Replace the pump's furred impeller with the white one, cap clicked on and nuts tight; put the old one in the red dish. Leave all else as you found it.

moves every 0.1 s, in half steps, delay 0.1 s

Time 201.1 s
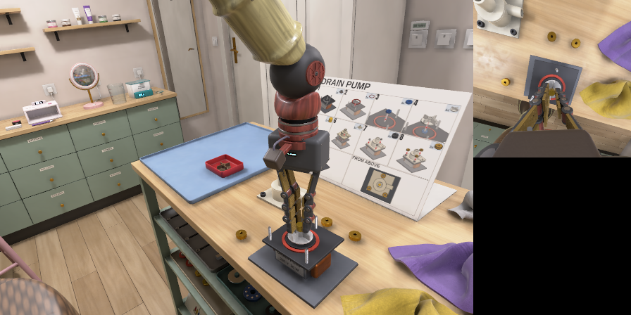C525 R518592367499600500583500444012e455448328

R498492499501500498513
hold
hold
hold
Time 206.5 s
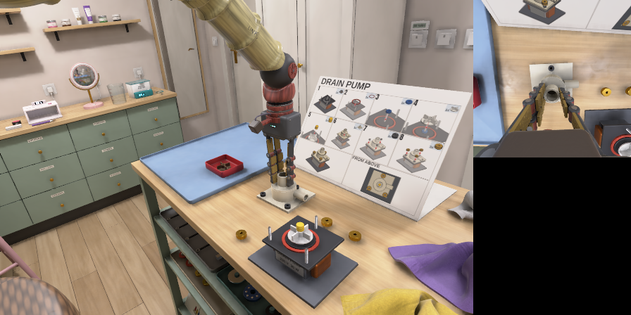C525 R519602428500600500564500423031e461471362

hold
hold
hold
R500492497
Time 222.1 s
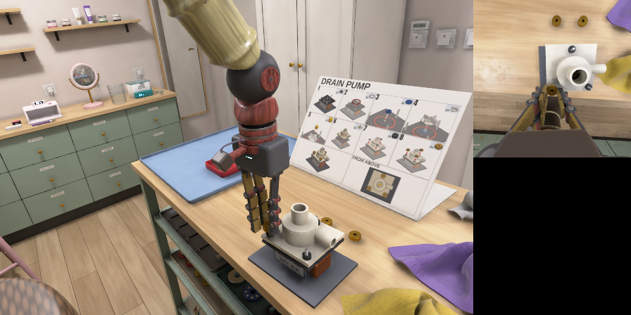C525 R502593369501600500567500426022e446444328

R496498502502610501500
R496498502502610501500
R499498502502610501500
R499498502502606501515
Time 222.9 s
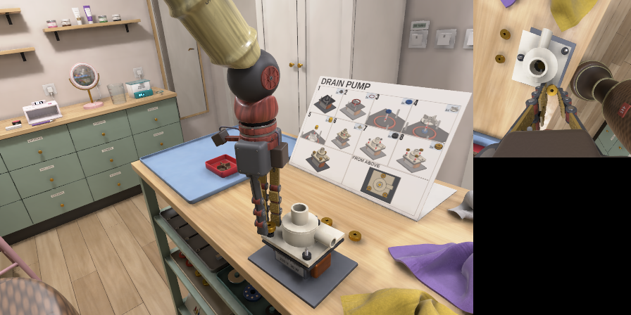C525 R502593371500600500451500413025e446445329

R493496493501386498500
R497496490500378500500
R501498488500378500500
R505498489498382499500
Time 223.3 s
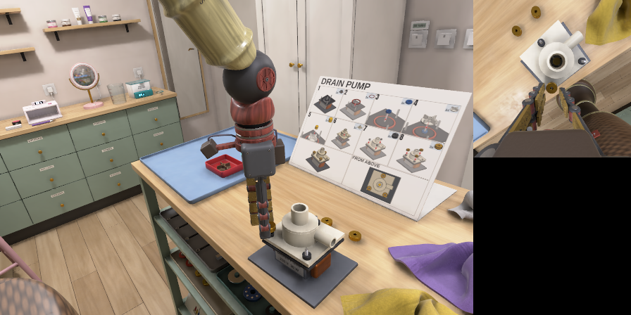C525 R501593369500600500515500401032e446444328

R505496489498402499500
R503496492500424500486
R503496495500444500500
R502498497501466498500
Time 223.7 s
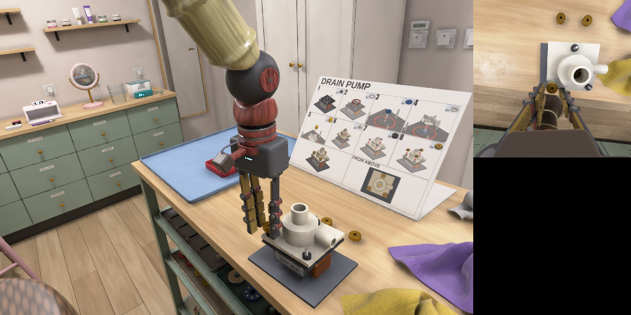C525 R502593368499600500575500434032e446444327

R497498500500526500500
R493498503500586500500
R493496507500618500500
R494496508502626501500
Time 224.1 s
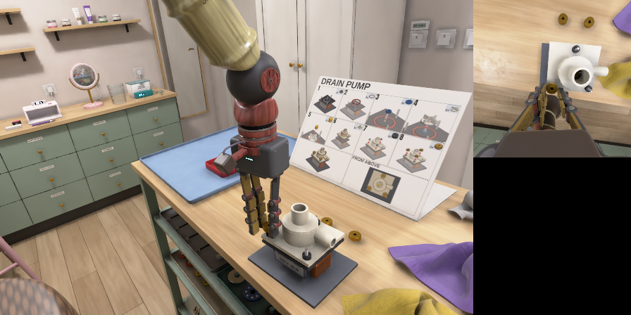C525 R502593368500600500567500426024e446444327

R497496508502628501500
R499496509502628501500
R500496507502628501492
R503496507503622500515
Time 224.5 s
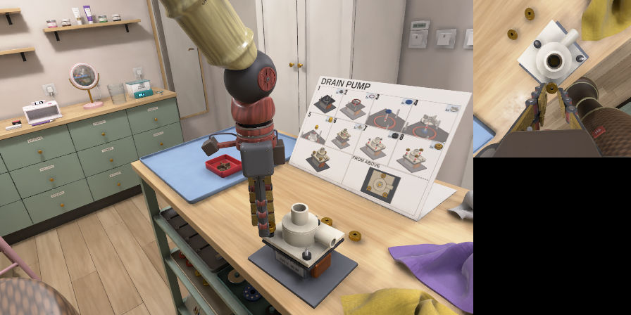C525 R501593370500600499485499401024e446444328

R503496502503592500508
R501496498502550501500
R497496493502480501500
R495496489501416498500
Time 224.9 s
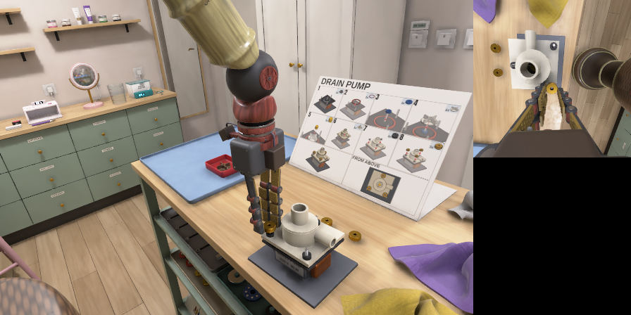C525 R502593372500600500430500429024e446445329

R494498488500380497500
R496498488500372497500
R501498488500372500500
R504498488500374500500
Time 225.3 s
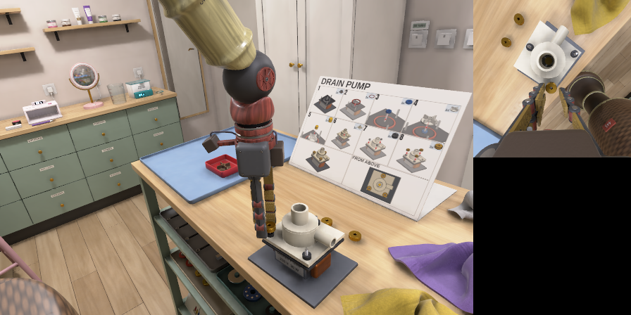C525 R501593370500600500490500400032e445444328

R504498488498374499500
R504496488498378499486
R504496491498406499500
R503496495500448500500
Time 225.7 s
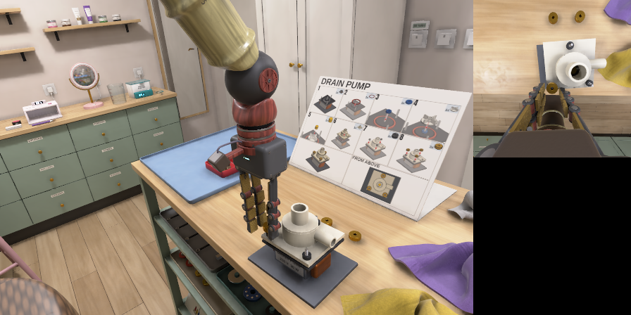C525 R501593368500600500570500429032e446444327

R498498499500522500500
R495498504502586501500
R493498507502620501500
R494498508502626501500
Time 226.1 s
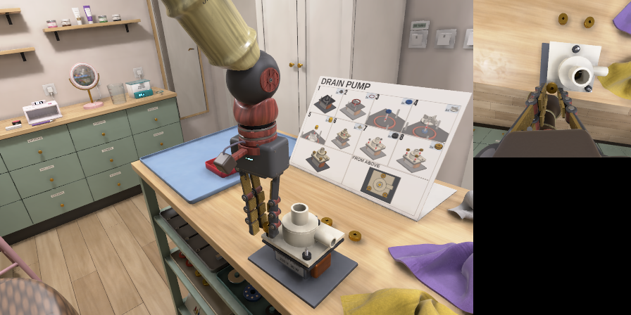C525 R502593368500600500567500426023e446444327

R497498508500628500492
R499498509502628501500
R501498508502628501504
R504496505502622501515
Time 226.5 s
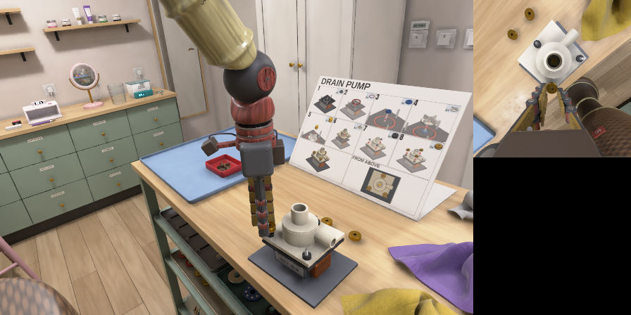C525 R501593370500600500484500401022e446445328

R503496502503592500509
R501496498503550500500
R497498493500480500500
R496498492500416500500
